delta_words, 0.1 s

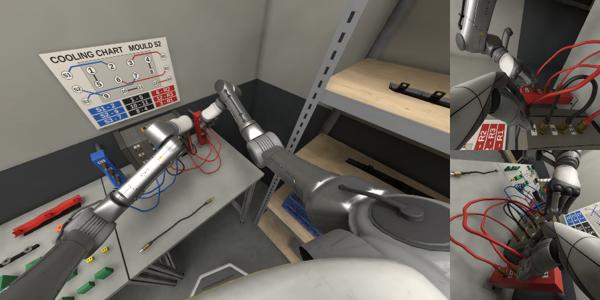R -100 523 672, -25 92 31, -82 -3 -57, 0, tips 18 39 123, 19 60 124, 7 49 69, -11 46 61. L -200 470 585, -32 69 64, -77 20 -60, 0, tips 18 -40 123, 19 -62 124, 7 -49 68, -11 -47 61. Base. Camera 712, 0 73 69, 100 0 0

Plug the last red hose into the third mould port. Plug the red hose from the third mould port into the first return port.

R left 1 away 1t500506498i501494497m500500499r500500500 L right 0t501492497i501507497m500500500r500500500 B500500500
